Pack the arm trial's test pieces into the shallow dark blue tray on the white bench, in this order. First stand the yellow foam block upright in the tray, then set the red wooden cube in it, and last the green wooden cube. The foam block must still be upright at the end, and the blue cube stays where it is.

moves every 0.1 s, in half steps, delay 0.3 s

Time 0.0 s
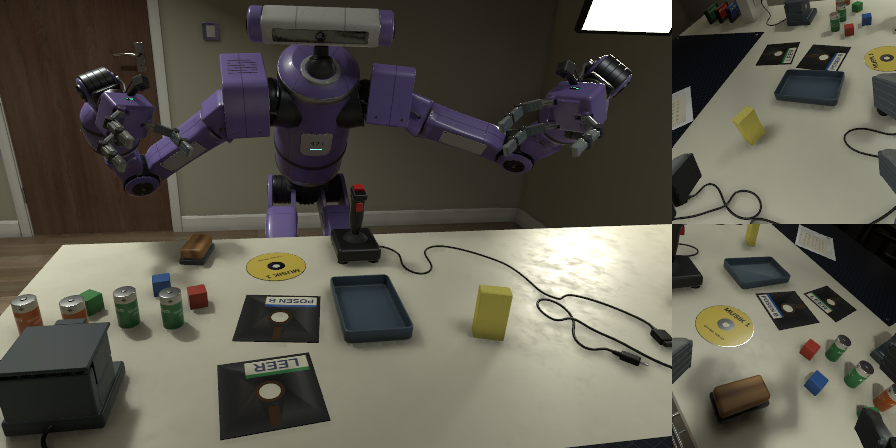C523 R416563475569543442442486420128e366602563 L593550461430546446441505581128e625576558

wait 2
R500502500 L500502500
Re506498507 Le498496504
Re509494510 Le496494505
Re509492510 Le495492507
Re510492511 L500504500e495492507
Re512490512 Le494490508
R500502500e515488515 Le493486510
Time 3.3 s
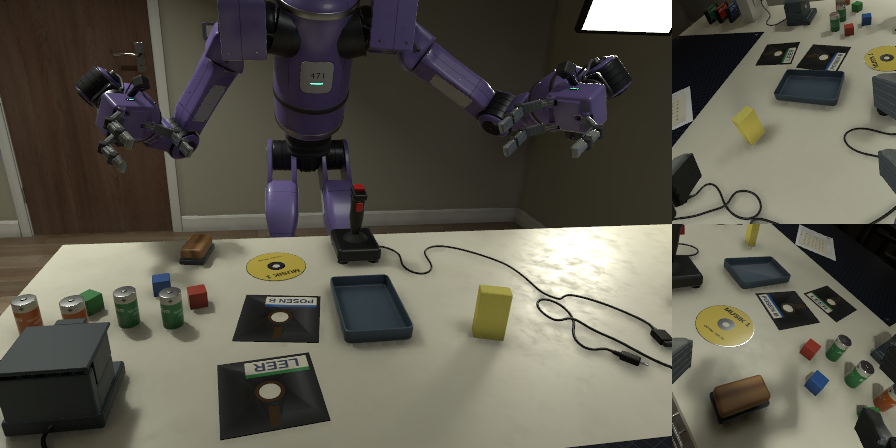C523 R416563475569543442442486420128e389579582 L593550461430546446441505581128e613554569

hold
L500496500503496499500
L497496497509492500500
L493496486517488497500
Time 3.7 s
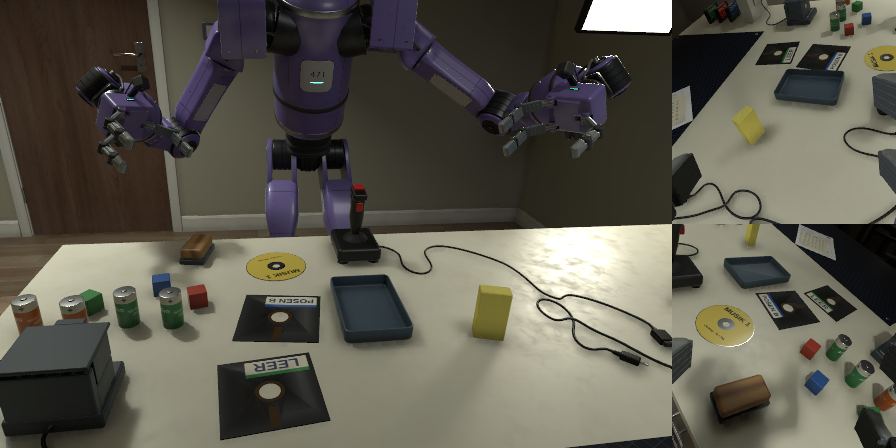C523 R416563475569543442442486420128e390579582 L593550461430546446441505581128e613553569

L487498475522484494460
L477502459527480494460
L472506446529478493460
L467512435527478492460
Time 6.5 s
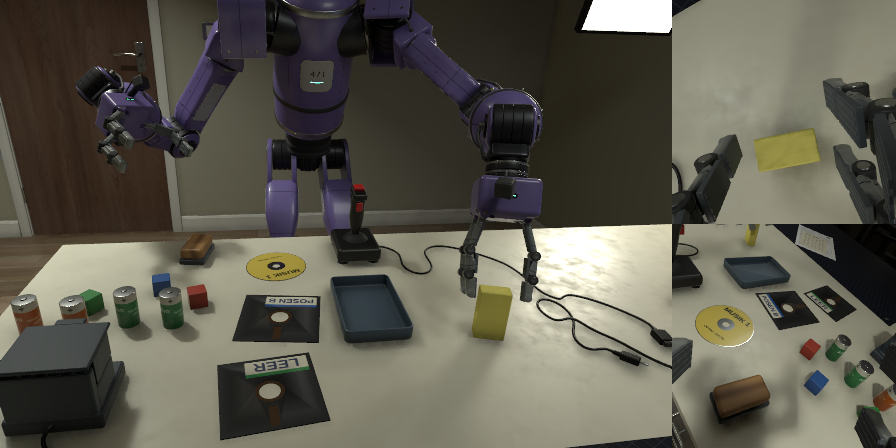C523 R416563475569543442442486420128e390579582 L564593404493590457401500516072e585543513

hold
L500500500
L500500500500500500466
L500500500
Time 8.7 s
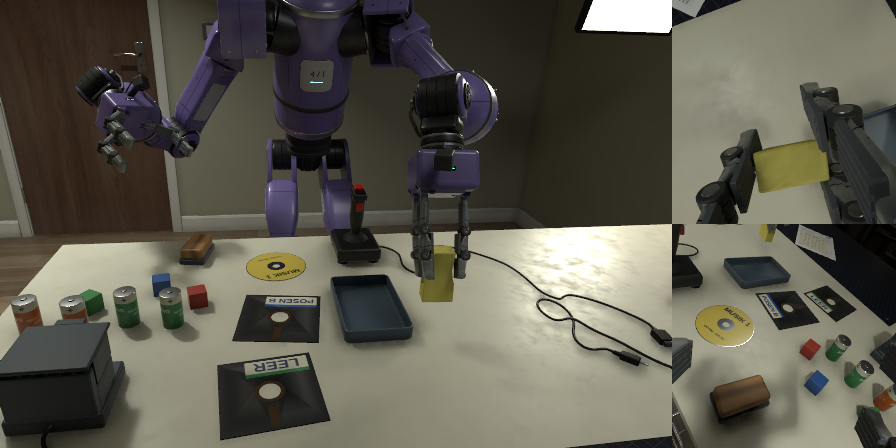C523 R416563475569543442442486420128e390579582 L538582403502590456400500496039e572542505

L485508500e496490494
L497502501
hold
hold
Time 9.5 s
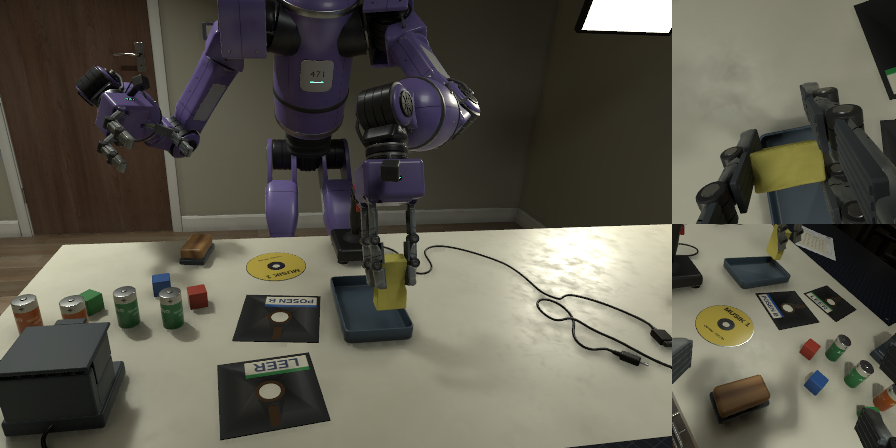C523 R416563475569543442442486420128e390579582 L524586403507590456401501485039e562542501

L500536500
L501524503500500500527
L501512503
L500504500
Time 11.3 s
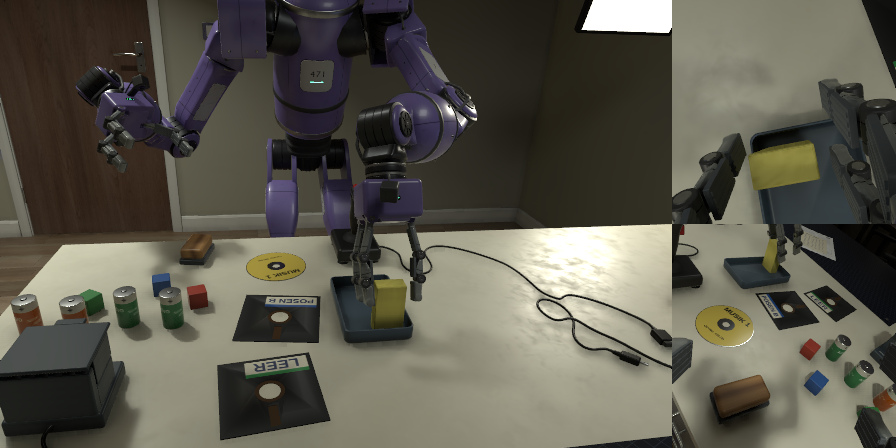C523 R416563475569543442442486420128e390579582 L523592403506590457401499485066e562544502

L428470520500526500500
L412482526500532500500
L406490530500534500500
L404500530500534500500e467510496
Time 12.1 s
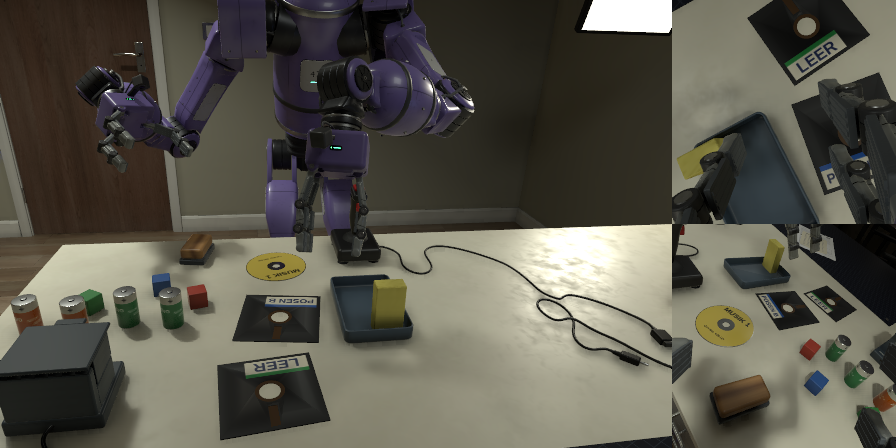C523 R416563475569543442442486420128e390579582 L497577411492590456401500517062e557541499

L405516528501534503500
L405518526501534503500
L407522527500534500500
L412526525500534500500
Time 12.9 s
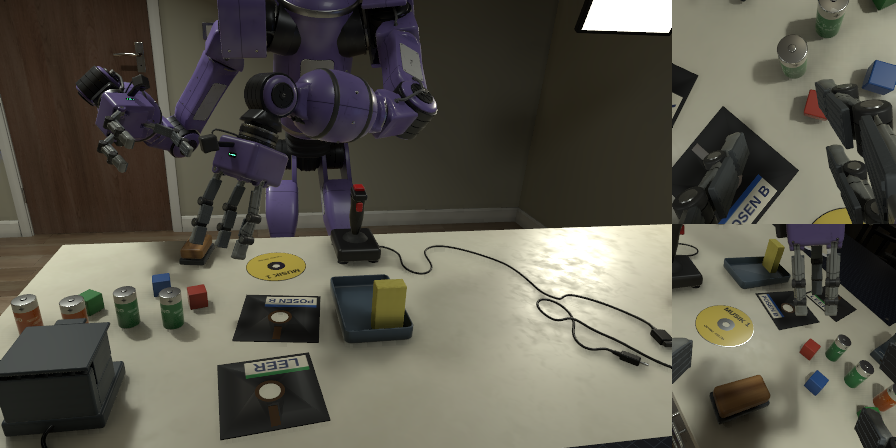C523 R416563475569543442442486420128e390579582 L455585423471590467424500565061e537541497

hold
hold
hold
L497510497
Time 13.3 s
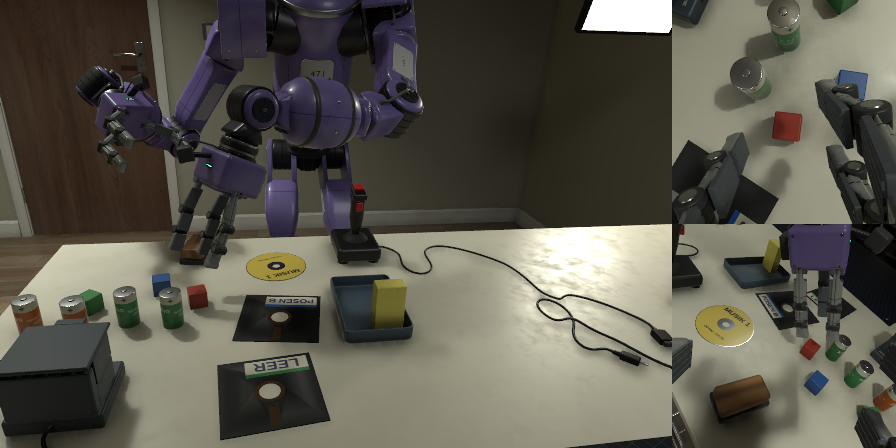C523 R416563475569543442442486420128e390579582 L447589425468590470433500574061e531541497

R500500500 L493522495499500502500
L489540491
L487550485
L486546487
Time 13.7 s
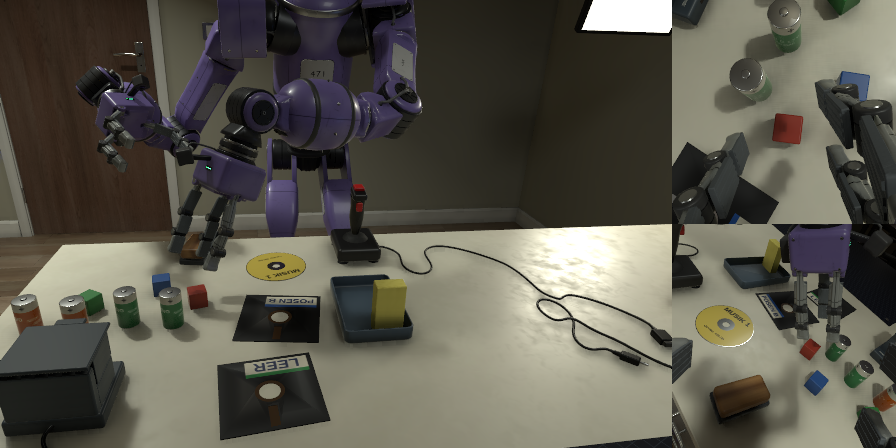C523 R416563475569543442442486420128e390579582 L446591424467590470432500574061e531541497

L489536491
L492526492
L496520494
hold
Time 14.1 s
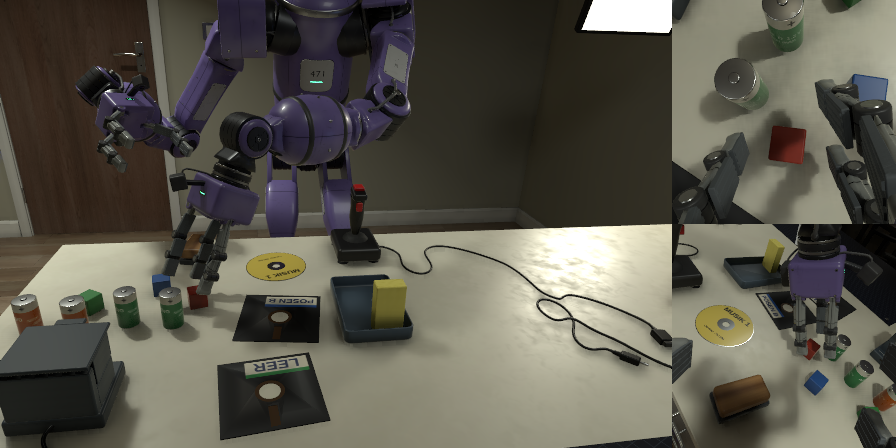C523 R416563475569543442442486420128e390579582 L444601422467590470433500574061e526543499

hold
L500500500498500499460
L500502500498500499460
L500500500500500500460
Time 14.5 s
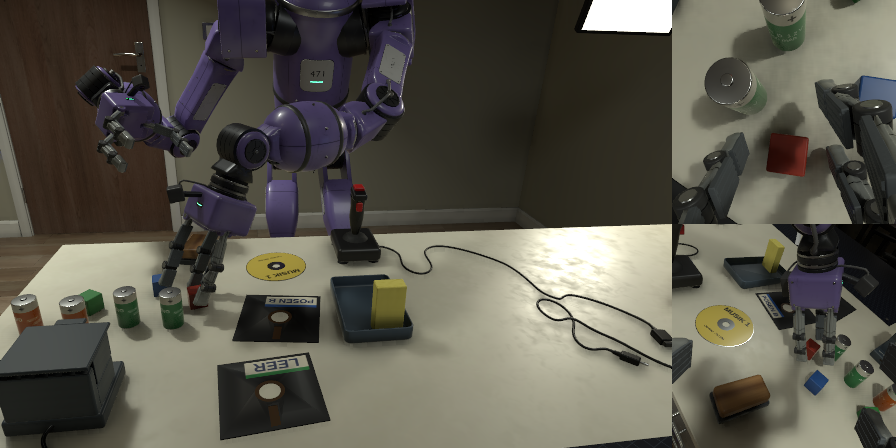C523 R416563475569543442442486420128e390579582 L443604421467589470433500574061e522543499

hold
L500500500
L500500500500500500466
hold
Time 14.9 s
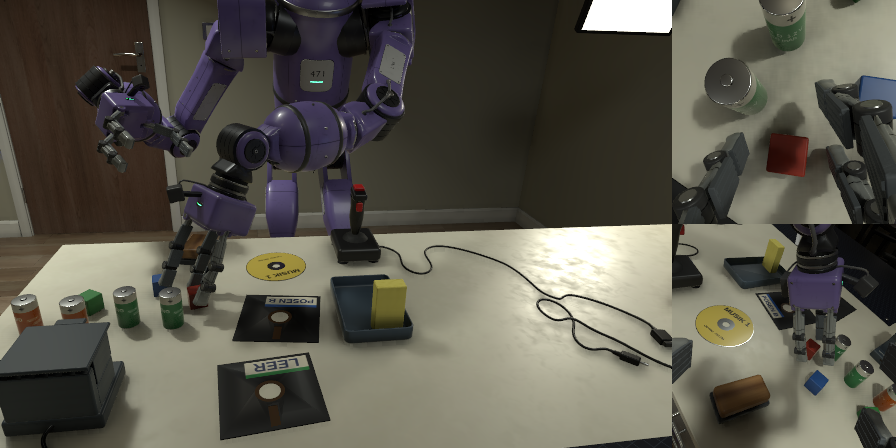C523 R416563475569543442442486420128e390579582 L443604421467589469433500574059e522543499

hold
hold
hold
L500488500
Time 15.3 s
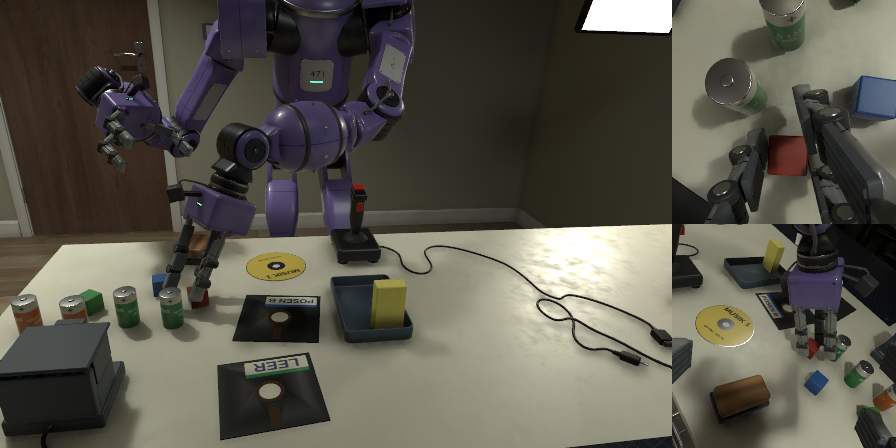C523 R416563475569543442442486420128e390579582 L443604421467589470433500574027e522543499

L504470500500498500500e510500498
L523452502500488500500
L549442504500478500500
L573448504500472500500
L587464506502468501500
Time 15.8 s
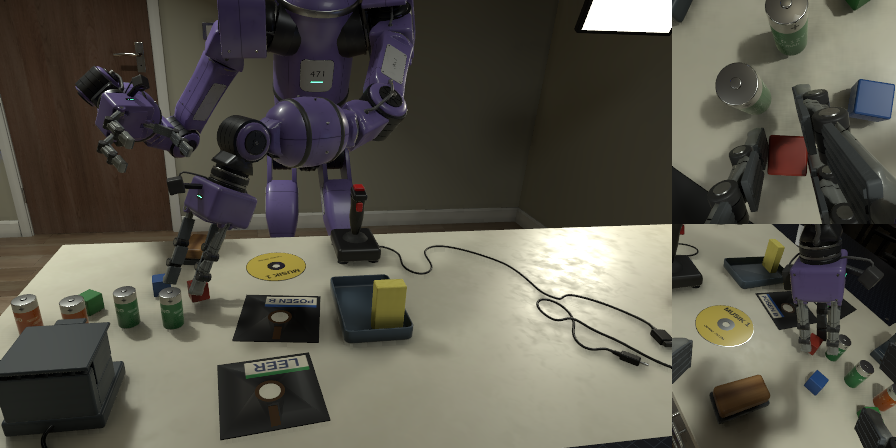C523 R416563475569543442442486420128e390579582 L444600421467589469431500573027e524543499

L593476506502464501500
L598482506503464499500
L599488504501464498500
L599492504500464500500e556518521
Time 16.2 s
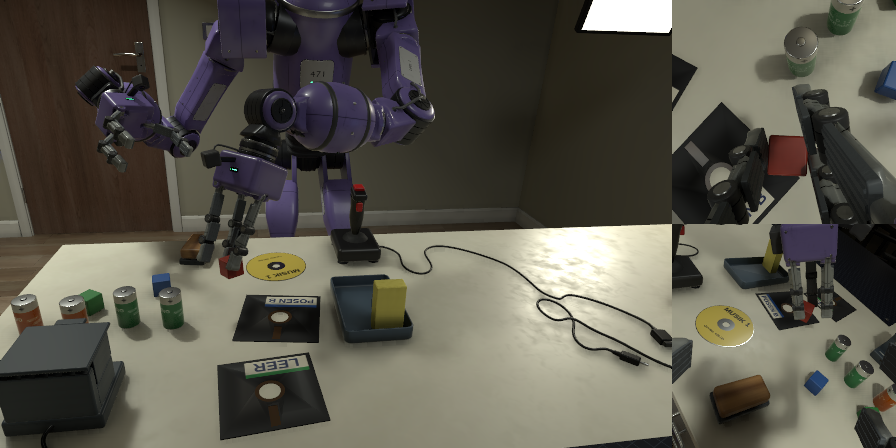C523 R416563475569543442442486420128e390579582 L460589422475589462417500555027e538545499

L600496507502464501500e553520524
L600500507503462499500
L600506507501462498500
L598510506501464498500
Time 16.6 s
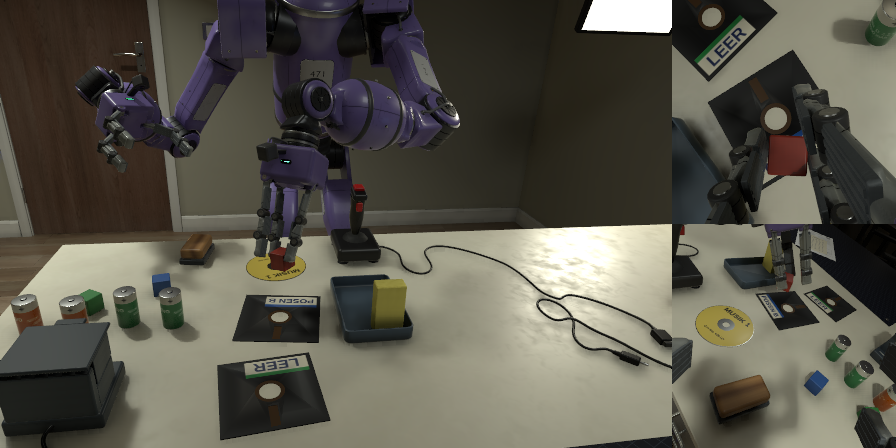C523 R416563475569543442442486420128e390579582 L482586423486589457405499530027e553548502

L595514507500466500500
L585516505500468500500
L561516505501476498500
L536510503501486498500
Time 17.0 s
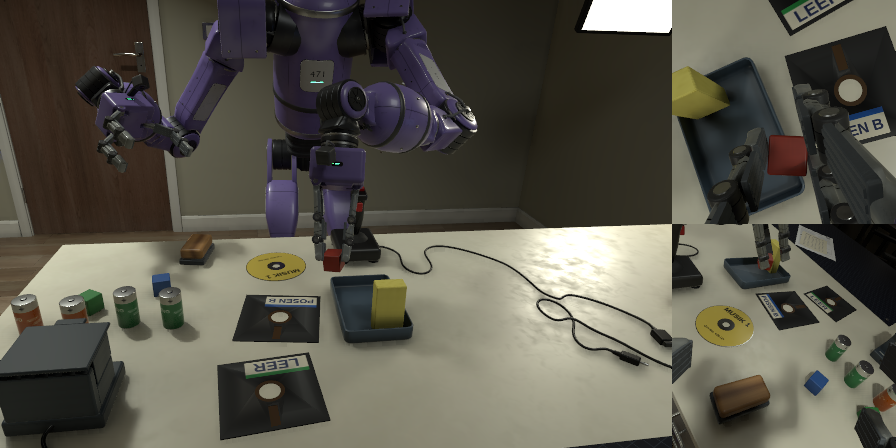C523 R416563475569543442442486420128e390579582 L504588425498589455400500503027e564551508

L517506501
L506502501500498500500
hold
hold
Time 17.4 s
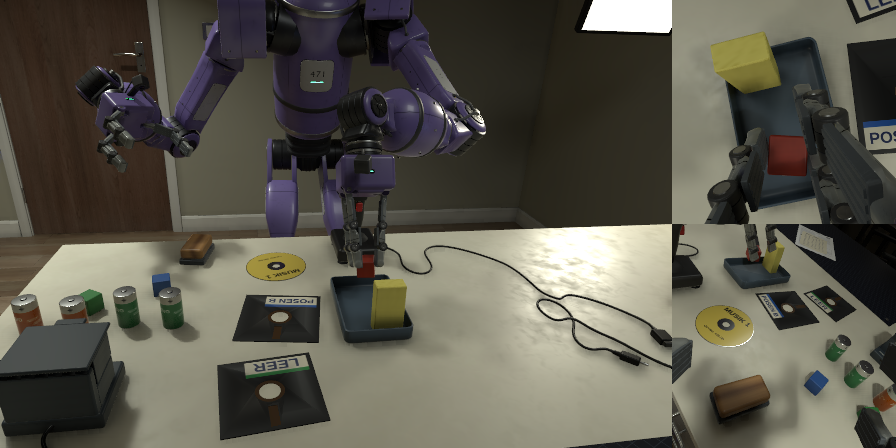C523 R416563475569543442442486420128e390579582 L516590426506589455401500487027e570553512

L498500499
Le510482491
Le523462484
Le528454482
Le525452483
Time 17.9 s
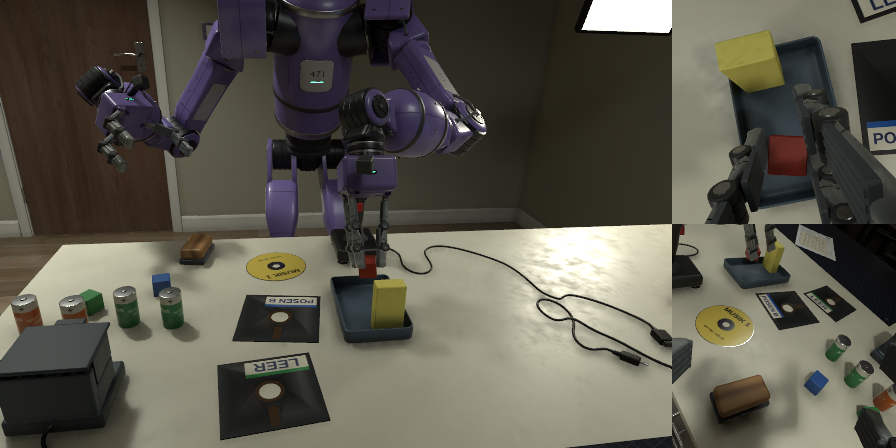C523 R416563475569543442442486420128e390579582 L516591426506589456401500487027e571553512

Le516464488
hold
hold
hold
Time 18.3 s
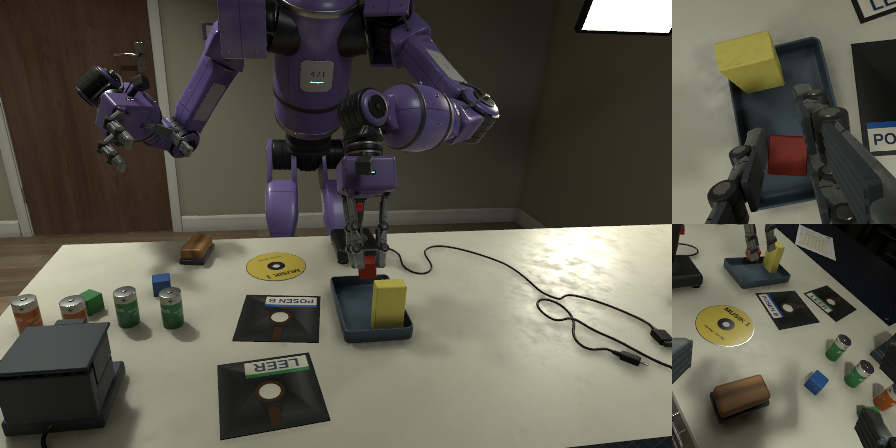C523 R416563475569543442442486420128e389579582 L516591426506589455401500487027e576544509

L502516501
L502532501
L500544500
L500546500
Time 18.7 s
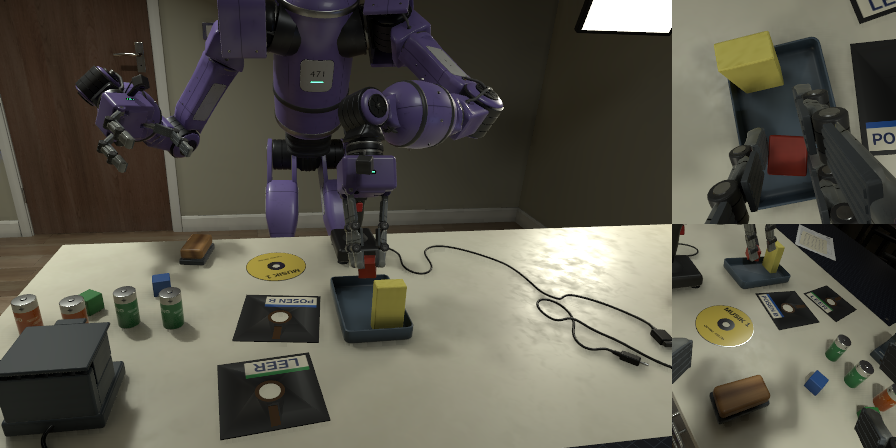C523 R416563475569543442442486420128e390579582 L516591426506589456401500487027e577542508

L499538502502500501500
L500526500500500500516
L501512498
L500504500
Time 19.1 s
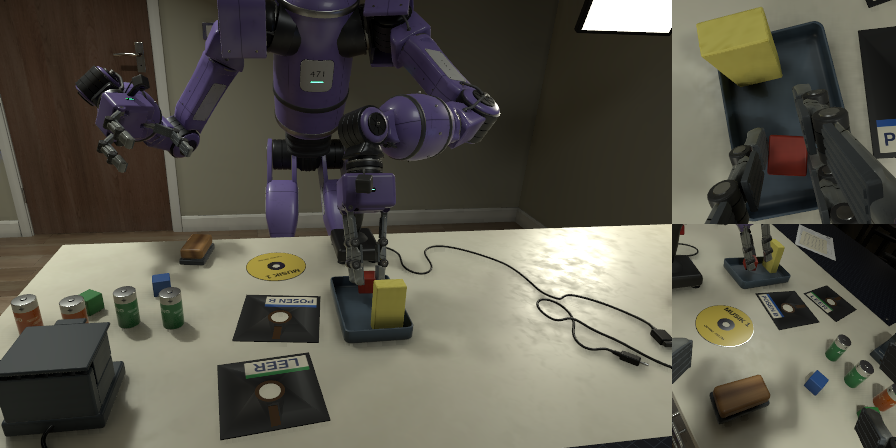C523 R416563475569543442442486420128e390579582 L516599426506589456401500487027e576546510

hold
hold
hold
hold
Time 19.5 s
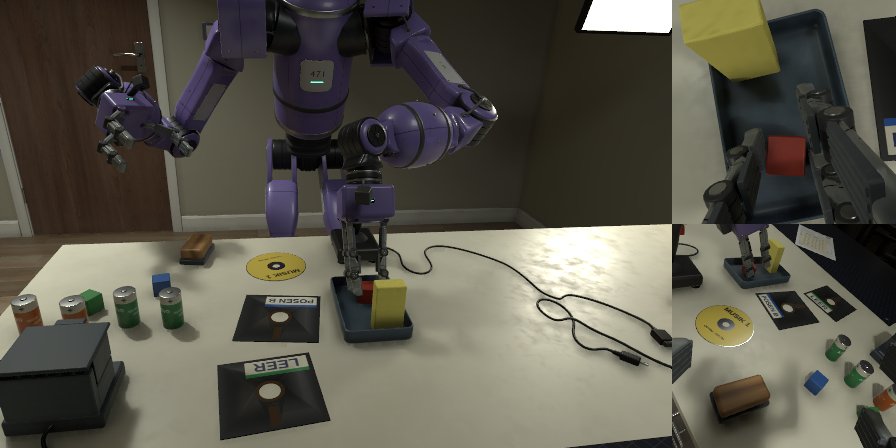C523 R416563475569543442442486420128e390579582 L517603426506589456401500487038e575547510

hold
R488492501504502500500 L500488500
R476482505510506498460 L502472501
R461466505517510497460 L504454502
R450454504525512498460 L510440507500498500536
R452452499528516501500 L524428515
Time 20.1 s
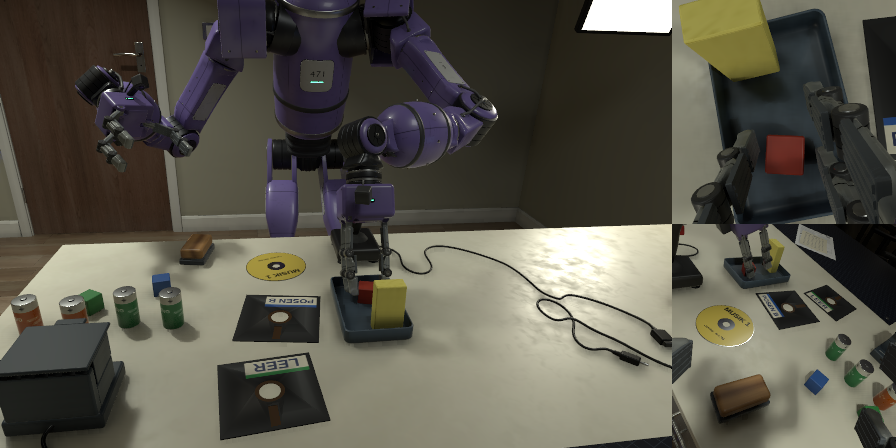C523 R415562475569544442441487420128e388578582 L517602426506590456401500487044e575547510

R462454492530518502500 L540424522503496499500
R473456486531518505460e444444458 L551422527503494499500
R481462478528518506460e449442451 L556426531500492500500
R488470473528520506464e451440452 L559432535500492500500
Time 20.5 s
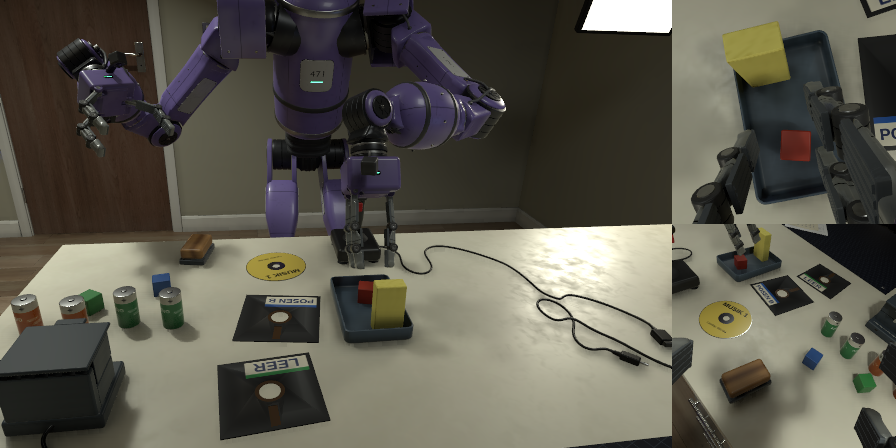C523 R405554476564553444434501425124e377569578 L519589428506589455401500486044e580542510

R493476471527520508500e457438448 L563438536503494499500
R500482465526522510500 L568440539503494499500
R507490459525524509500 L570444540502494501500
R509500456523524508500 L574452541502494501500
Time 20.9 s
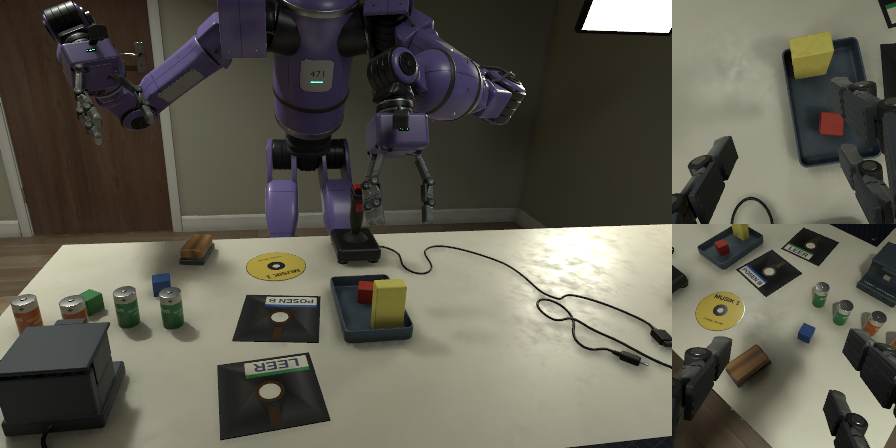C523 R400545471554568450423515438076e365556569 L531573435508589456402500481080e591535513

R510508452522526510500 L577458543501492498500
R512516448519528511500 L575470544501494498500
R511526446515530511500 L569486542502494501500
R512536444513530510500 L552498530
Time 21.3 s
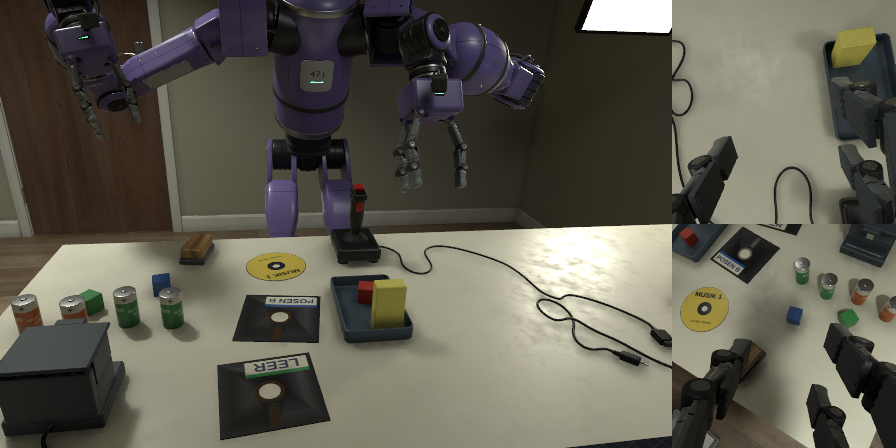C523 R401543463541580457413521456055e358542556 L547560444510590457403500477080e603527522

R513544442511532509500e509476445 L532504516
R509556440509532510500e515490446 L515506506501498498500
R506562442504532511500e521502448
R504568443502534510500
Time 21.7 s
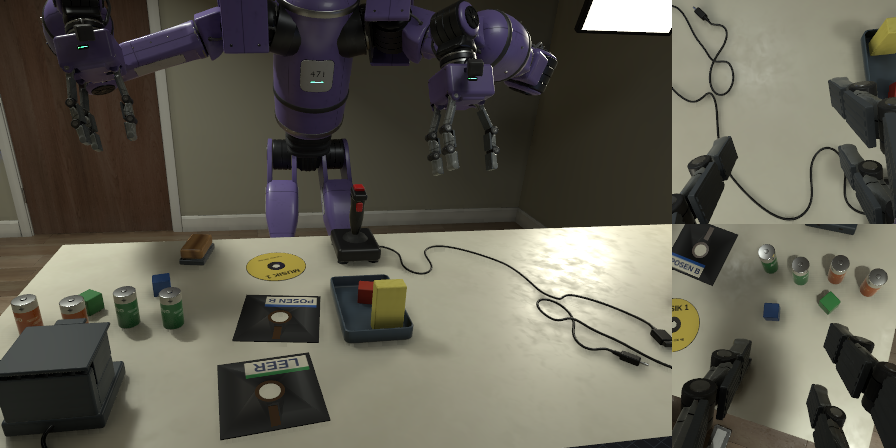C523 R404549451525589461404518480055e356530543 L561556452512590457404500473080e614522534

R504574443500534511500
R504582443498534510500
R501584444496532509500
R499584449496530509500
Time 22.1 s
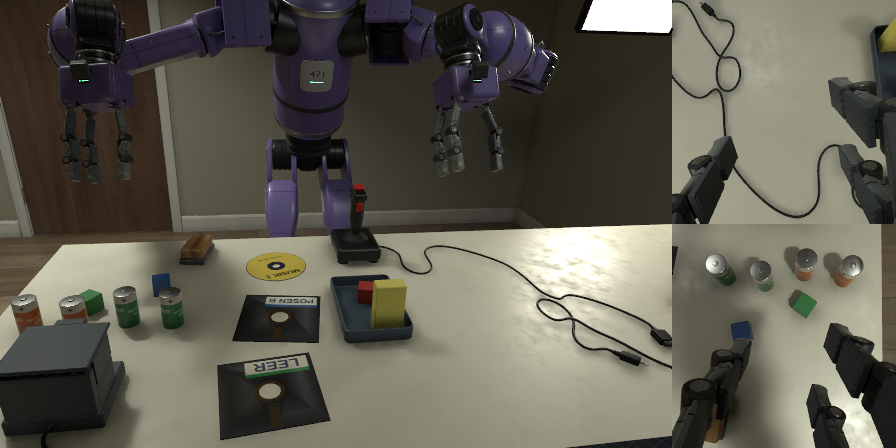C523 R405562437507592462401510506055e361530531 L563556453513590457404501472080e615522536

R496578455494528508500
R499560469494522508500
R499538482496514505500
R501518492
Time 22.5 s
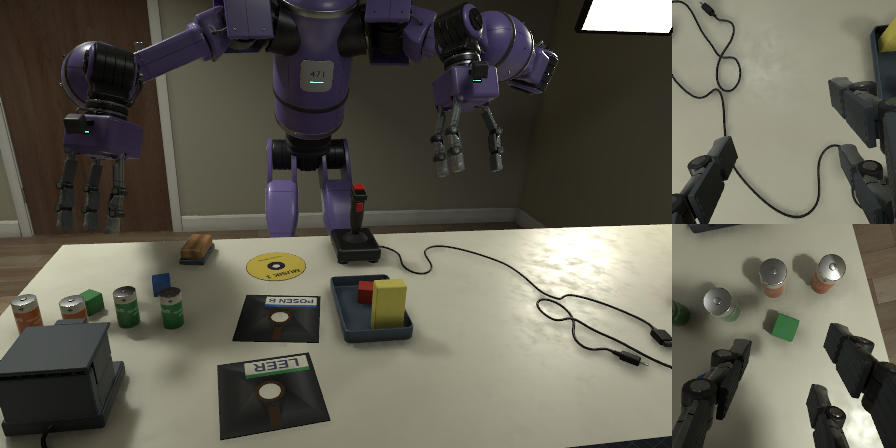C523 R404580425490592462405503531055e369538521 L563556453513590458404501472080e614522536

hold
hold
hold
R500512496
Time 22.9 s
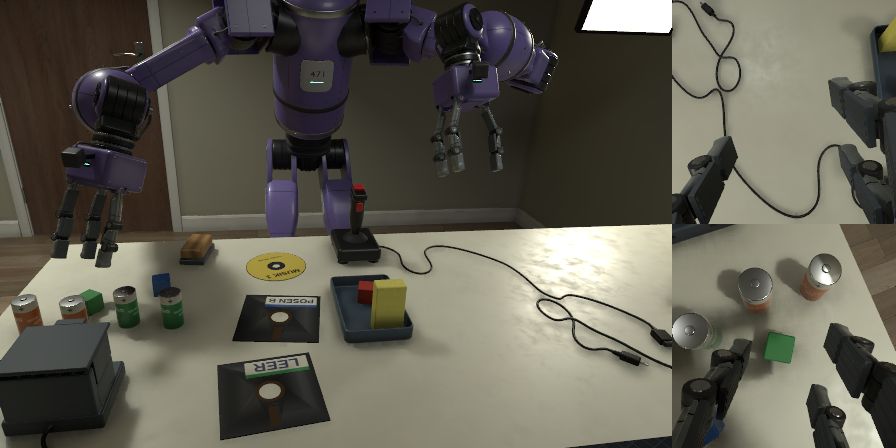C523 R403589420482590461409500542055e374543518 L563556453513590458404501472080e614522536

R498526490
R496542485
R495550482
R494546484501500503500
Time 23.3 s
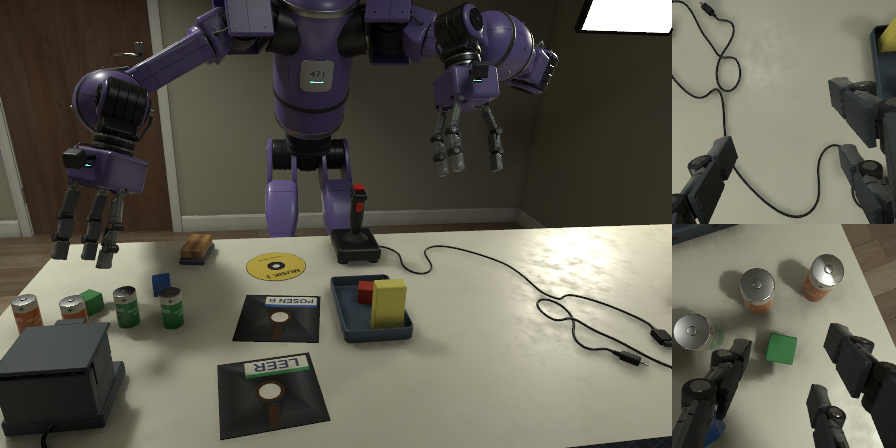C523 R403590420482590461409500542055e375544518 L563556453513590458404500472080e614522536

R494538489
R495528491
R496520494
hold
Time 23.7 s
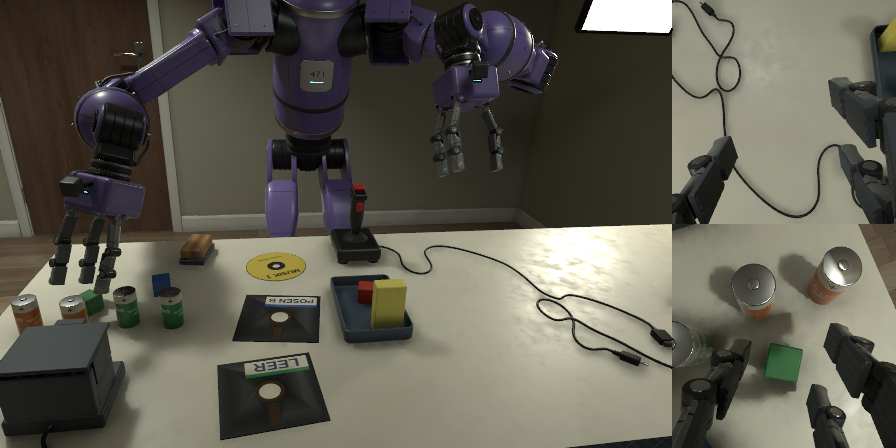C523 R402600416482590461409499542055e378547517 L563556453513590458404501472080e614522536

R501502498
R500500500498500499466
hold
hold
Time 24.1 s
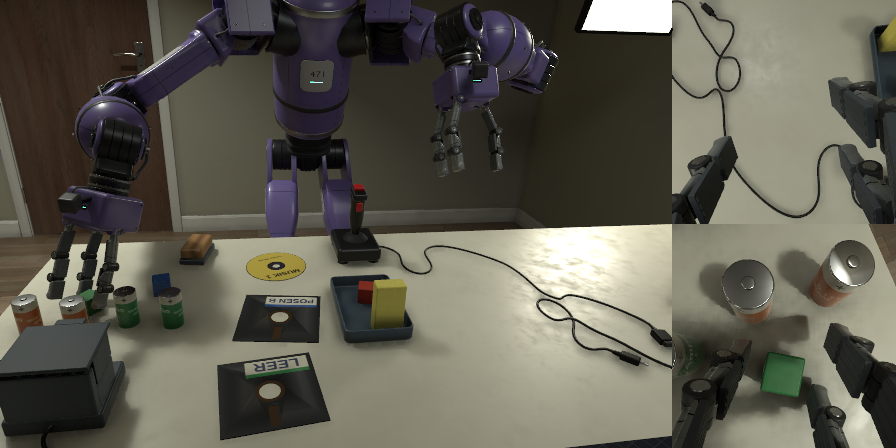C523 R401605415481590461409499542055e380549516 L563556453513590458404501472080e614522536

hold
hold
hold
hold
